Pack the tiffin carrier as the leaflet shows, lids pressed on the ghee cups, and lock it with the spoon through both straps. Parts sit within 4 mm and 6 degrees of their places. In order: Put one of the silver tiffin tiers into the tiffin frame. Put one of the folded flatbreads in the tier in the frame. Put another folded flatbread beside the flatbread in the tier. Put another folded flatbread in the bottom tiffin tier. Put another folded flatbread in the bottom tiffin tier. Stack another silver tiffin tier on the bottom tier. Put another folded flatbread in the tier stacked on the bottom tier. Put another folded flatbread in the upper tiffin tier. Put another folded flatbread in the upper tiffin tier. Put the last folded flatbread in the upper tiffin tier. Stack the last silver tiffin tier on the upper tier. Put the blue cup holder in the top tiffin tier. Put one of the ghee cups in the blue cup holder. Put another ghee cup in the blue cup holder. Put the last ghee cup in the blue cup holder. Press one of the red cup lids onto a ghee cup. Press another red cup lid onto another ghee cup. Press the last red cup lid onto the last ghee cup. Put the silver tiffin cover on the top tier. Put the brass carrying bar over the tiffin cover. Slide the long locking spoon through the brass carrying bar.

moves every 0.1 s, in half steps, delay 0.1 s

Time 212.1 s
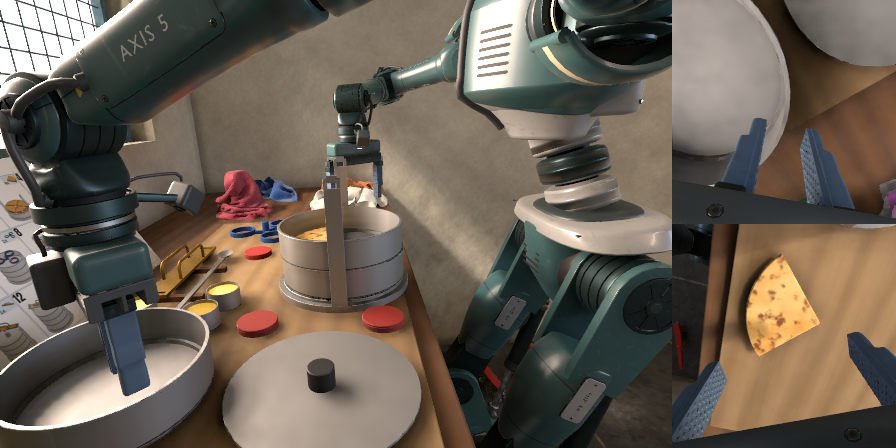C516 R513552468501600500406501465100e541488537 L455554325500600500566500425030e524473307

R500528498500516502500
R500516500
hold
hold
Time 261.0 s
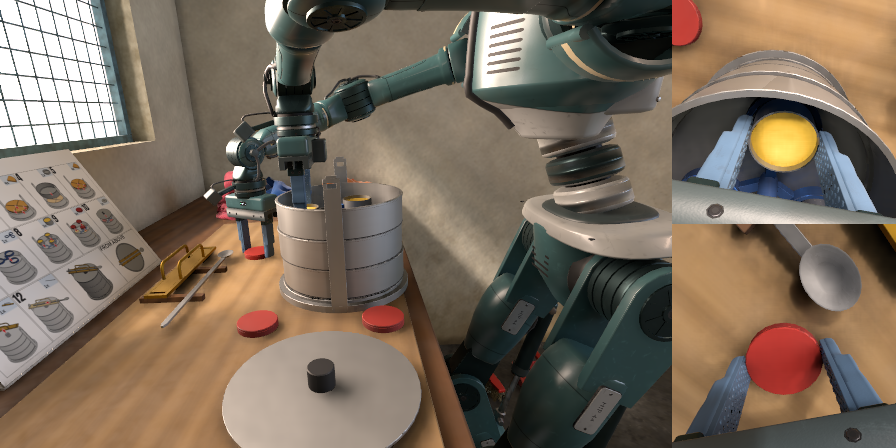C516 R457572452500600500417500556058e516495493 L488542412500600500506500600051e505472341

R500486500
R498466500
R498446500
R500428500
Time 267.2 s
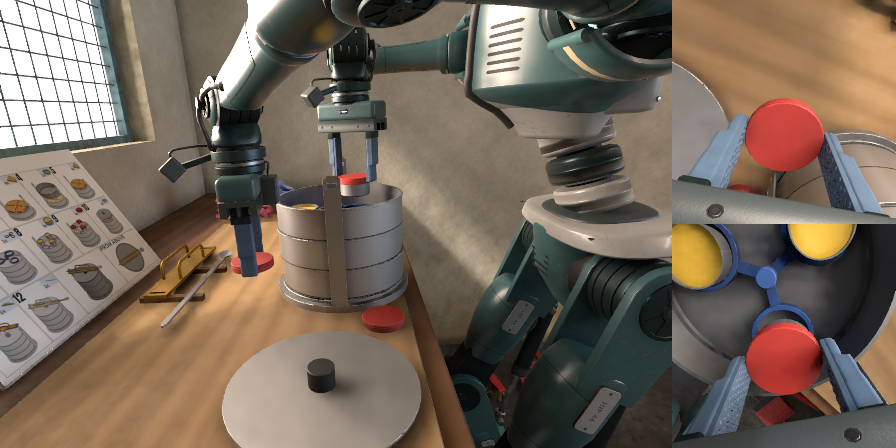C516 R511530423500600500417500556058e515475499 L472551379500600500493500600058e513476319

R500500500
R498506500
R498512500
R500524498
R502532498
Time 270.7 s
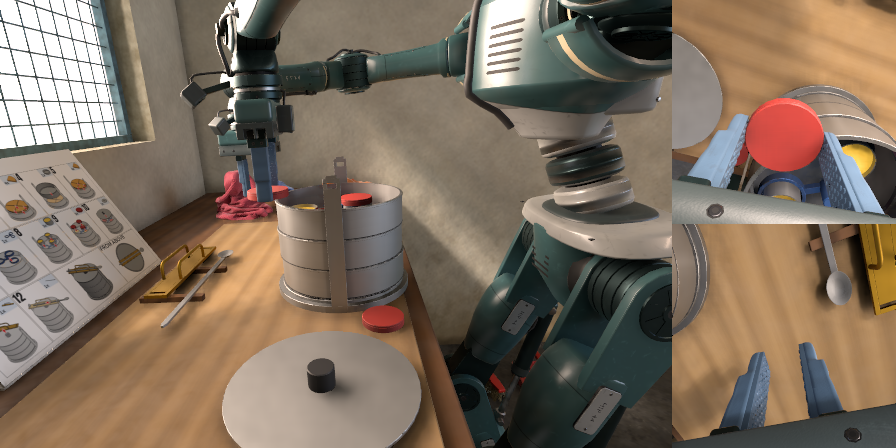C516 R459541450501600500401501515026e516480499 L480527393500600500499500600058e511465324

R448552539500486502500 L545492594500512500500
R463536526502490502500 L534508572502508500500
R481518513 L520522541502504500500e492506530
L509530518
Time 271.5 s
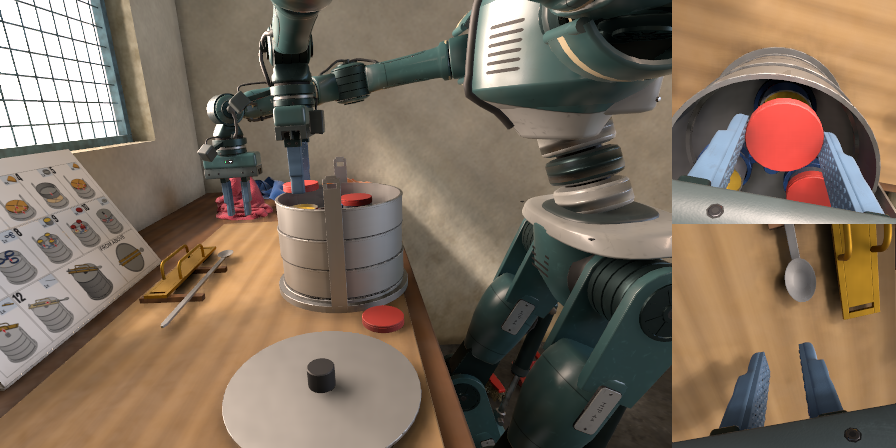C516 R449551457501600500400501506026e514486493 L488531412500600500506500600058e506466340

hold
L500510500
L500520502
L500532502
L498536500
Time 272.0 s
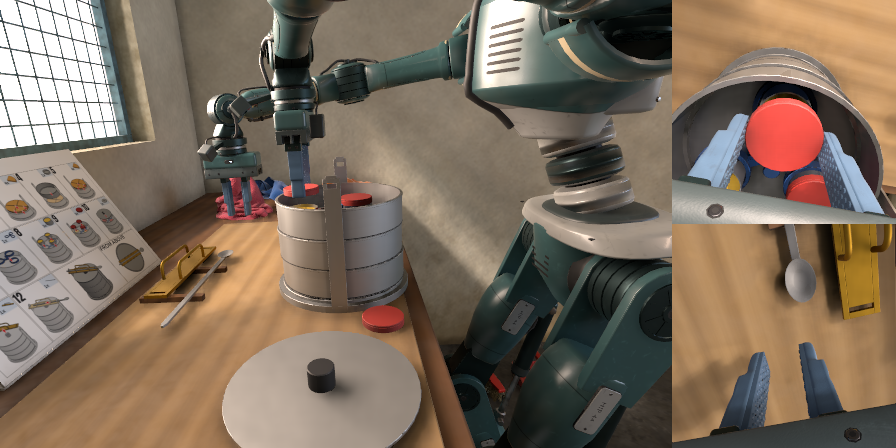C516 R449551457501600500400501506026e514486493 L488533412500600500506500600058e506467340

L498530500
L500522500
L500516502
L500514502
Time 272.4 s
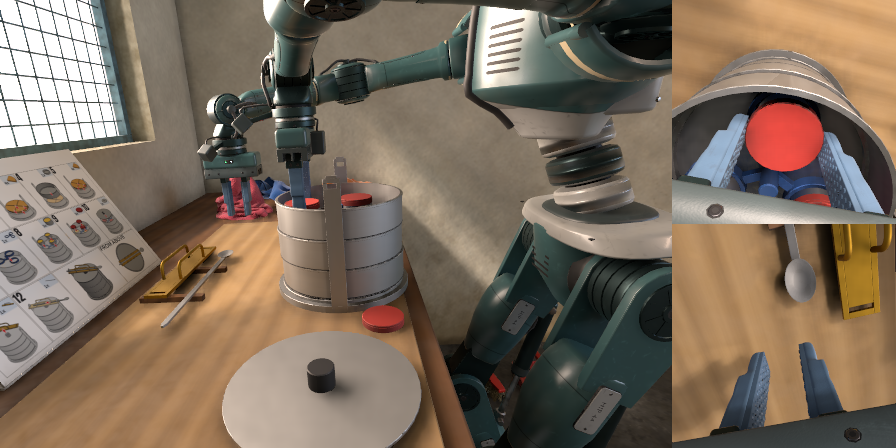C516 R449551457501600500400501506026e514486493 L488539412500600500506500600058e505470341

L500512500
L500512500
R500502500
hold
L500508500
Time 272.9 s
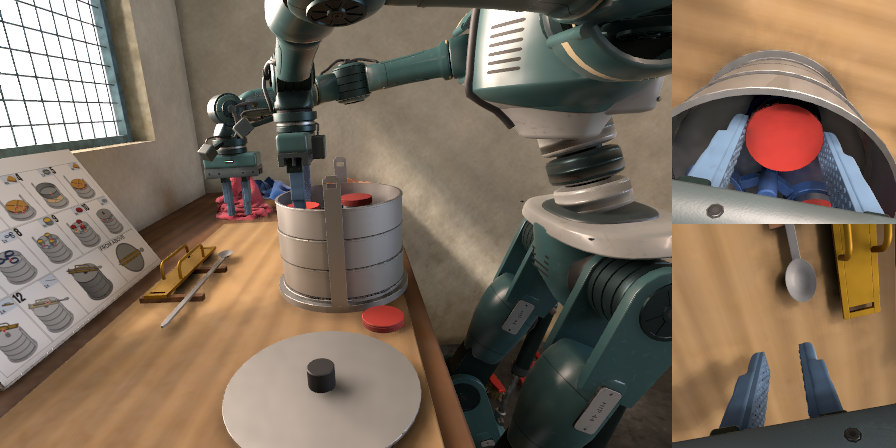C516 R449551457501600500400501506026e514486493 L488540412500600500506500600058e505471341

L500504500
L502494500
L502480500e502480498
L502466500e502474500
L502460500
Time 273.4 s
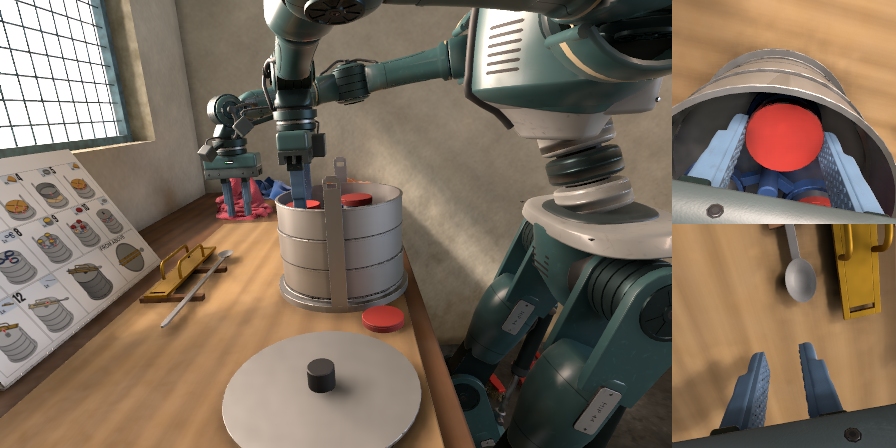C516 R449551457501600500400501506026e514486493 L488539412500600500506500600058e505470341

L502466500
L500474500
L500486500
hold
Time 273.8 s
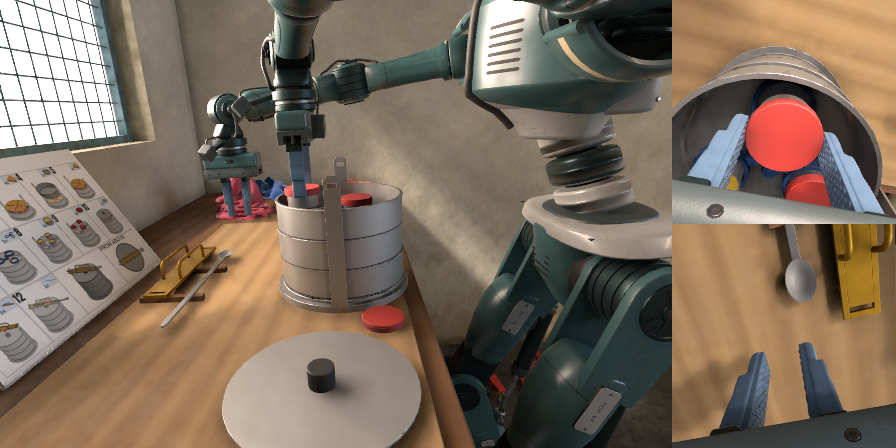C516 R449551457501600500400501506026e514486493 L489532412500600500506500600058e506466340

hold
hold
L500508500
L498516500
L498526500
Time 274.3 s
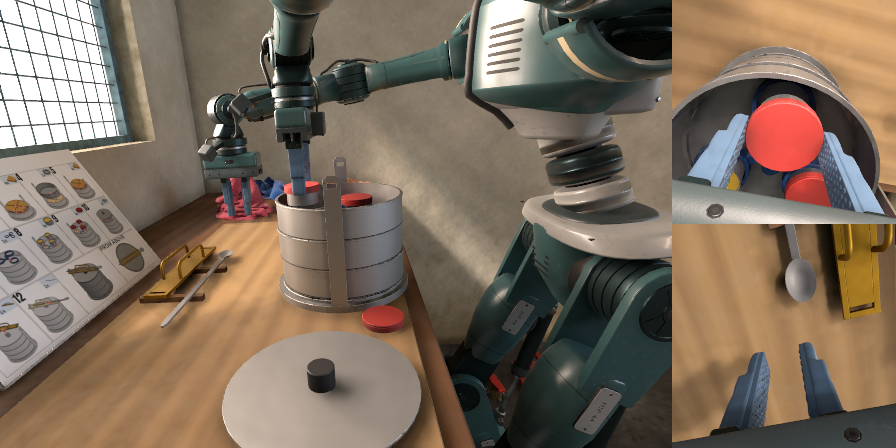C516 R449551457501600500400501506026e514486493 L489532412500600500506500600058e506466340

L498532500
L498532502
L498526502
L500516502
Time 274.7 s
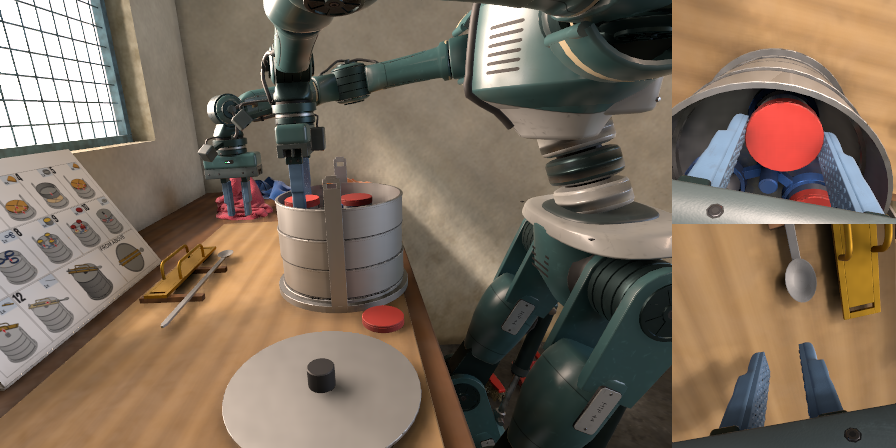C516 R449551457501600500400501506026e514486493 L488538412500600500506500600058e505470341

L502510500
hold
L500502500500500500514
L500502500500500500510
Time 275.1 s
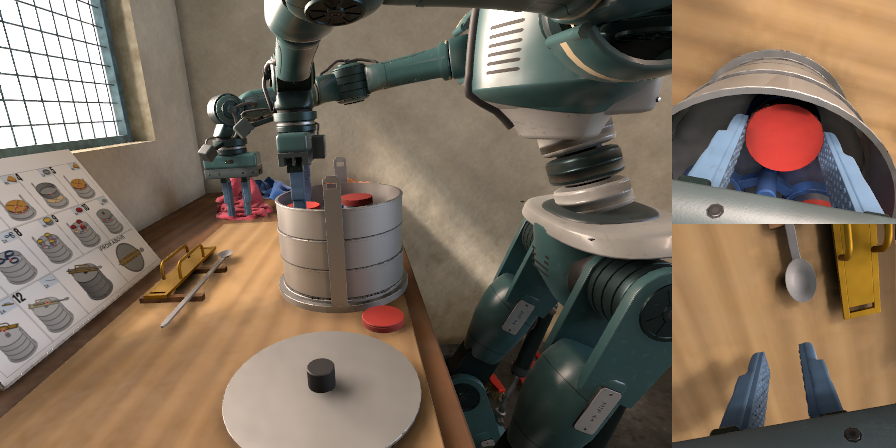C516 R449551457501600500400501506026e514486493 L488540412500600500506500600058e505471341

hold
hold
L500498498
L498490500
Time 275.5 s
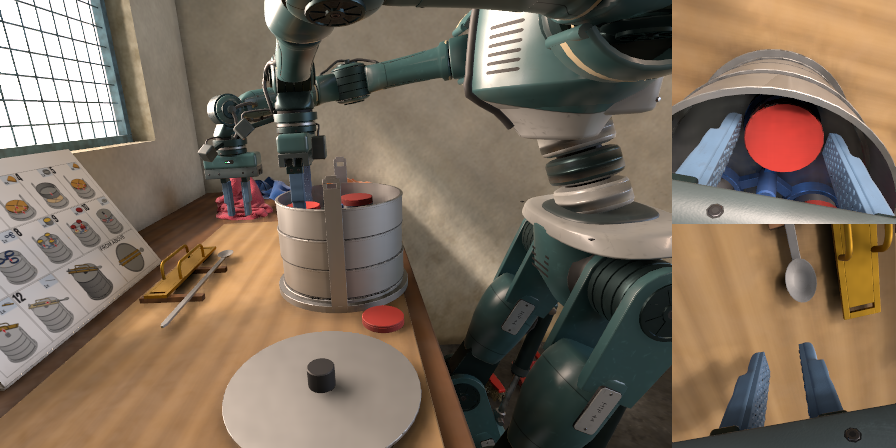C516 R449551457501600500400501506026e514486493 L488541412500600500506500600068e505471341

L498478500
L504456494500494500500
L511436485500486498500e507460484
L524424469500468498500
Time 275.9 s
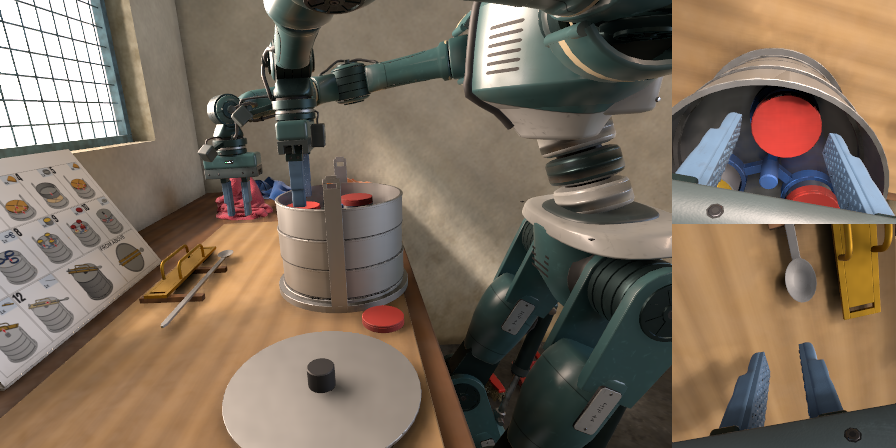C516 R449551457501600500400501506026e514486493 L489534411500600500503500600068e506469340

L538422454500448498504
L549432437500432498500
L552448427500422496500e538464420
L556468421502416496500e546472416
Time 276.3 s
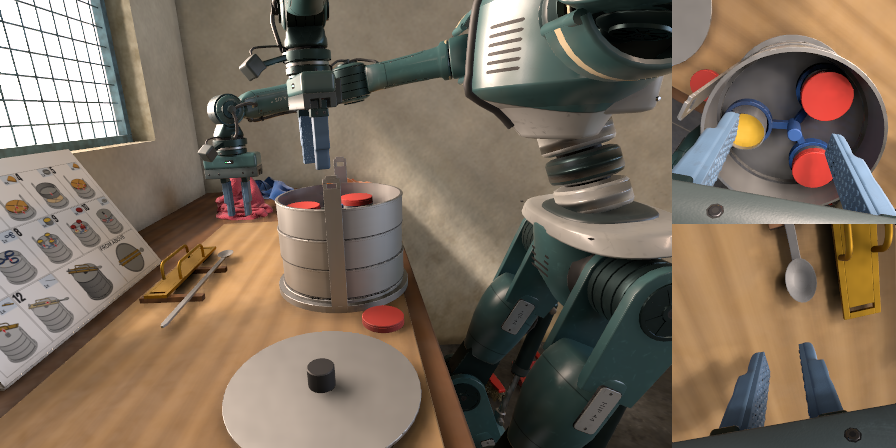C516 R449551457501600500400501506026e514486493 L497519401501600501464499593072e510459329

L560486419502412496500e552484413
L566496419502410496500
L566500423502412496500
L555510435502416498500
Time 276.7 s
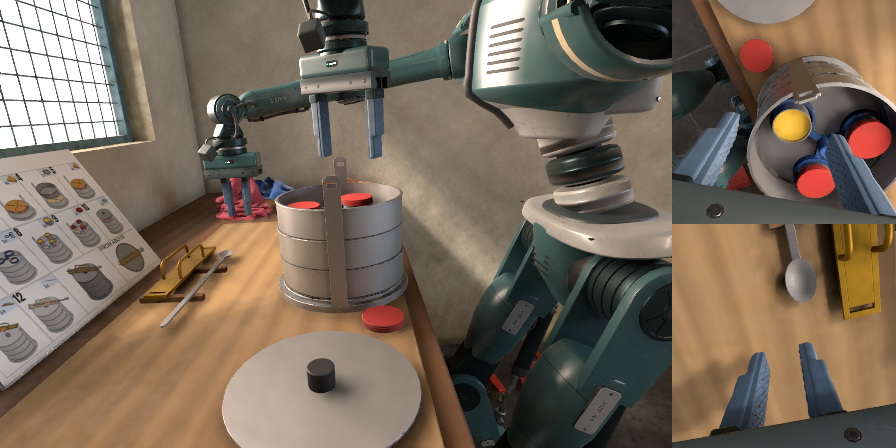C516 R449551457501600500400501506026e514486493 L510516384501600504415499553072e521456311

L539530448502422498500
L520562469502434498500e524524469
L509592486500448498500e501530488
L504614498500456498500
